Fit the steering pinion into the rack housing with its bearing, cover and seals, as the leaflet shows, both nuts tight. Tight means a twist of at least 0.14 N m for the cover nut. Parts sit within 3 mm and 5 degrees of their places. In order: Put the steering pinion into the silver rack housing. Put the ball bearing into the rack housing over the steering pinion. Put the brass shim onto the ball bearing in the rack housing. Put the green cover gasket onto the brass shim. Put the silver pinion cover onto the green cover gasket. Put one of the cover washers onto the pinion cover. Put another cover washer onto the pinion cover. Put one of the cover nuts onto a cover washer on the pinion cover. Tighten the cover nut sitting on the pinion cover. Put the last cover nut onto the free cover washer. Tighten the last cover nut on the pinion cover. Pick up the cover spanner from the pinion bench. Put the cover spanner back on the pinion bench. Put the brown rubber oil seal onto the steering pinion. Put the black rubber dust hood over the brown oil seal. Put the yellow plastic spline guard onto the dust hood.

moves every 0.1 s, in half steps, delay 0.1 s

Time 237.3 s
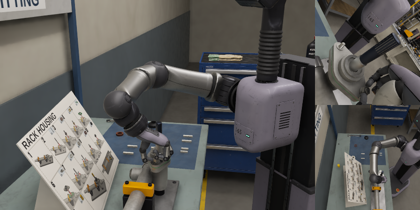C518 R499611454500600499599501511007t514525590i515553591m505537562r492534555e497565517

Rt500499500i500496500
Rt500498500i500495500
Ri500499500
Rt501503499i501497498
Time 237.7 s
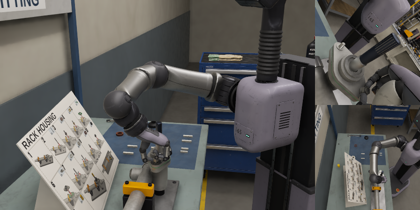C518 R499611454500600499599501511005t514525590i515548592m506537562r492534555e497565517

R502500500t501507498i501495497m500500497r500500498
Rt501508497i501493496
Rr500500497
Rt501508497i502493497m500500497
Rr500500498
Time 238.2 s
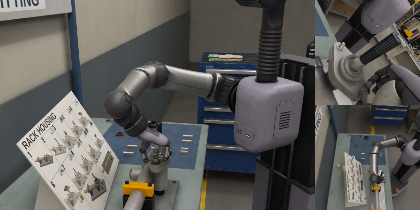C518 R499611454500600499599501511002t515527590i515547591m506537559r492534553e497565517

Rm500500497r500500498
R502498500500512500500i500493496m500500497r500500498
R502500500500532500500
R500500500500556500500m500500498r500500498e490498545
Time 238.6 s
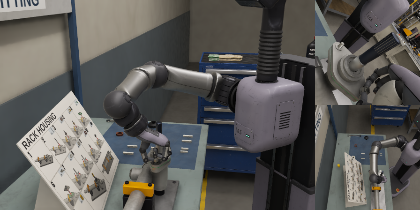C518 R499611454500600499600500507002t515527590i516547591m506537555r492534550e497565517

R500500498500570500500
R500498498500580500500
R500500498500586500500m500501499r500501499
R500500500500588500500
